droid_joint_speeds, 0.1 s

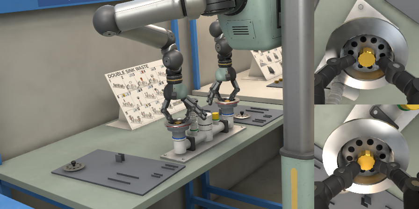R joints 78 49 -109 129 -73 -24 124, 342 -212 145, 1 -1 -100, 72 69 0, 15, tips 0 -17 143, 23 77 145, 0 15 146, -23 78 145. L joints 83 34 -114 127 -71 -21 32, 337 140 150, 0 0 -100, 85 52 0, 30, tips 0 25 145, 23 -102 129, 0 -23 147, -23 -102 129. Torso joints 937. Base. Camera -707 1397 641, 65 -72 -25, -75 -65 -9

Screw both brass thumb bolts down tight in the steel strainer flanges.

[0.00, 0.00, 0.00, 0.00, 0.00, 0.00, 0.00, 1.00, 0.000, 0.000, 0.000, 0.000, 0.000, 0.000, 0.000, 0.000, 0.000, 0.000, 0.000, 0.000, 0.00, 0.00, 0.00, 0.00, 0.00, 0.00, 0.00, 0.75, 0.000, 0.000, 0.000, 0.000, 0.000, 0.000, 0.000, 0.000, 0.000, 0.000, 0.000, 0.000, 0.000, 0.000, 0.000, 0.00]
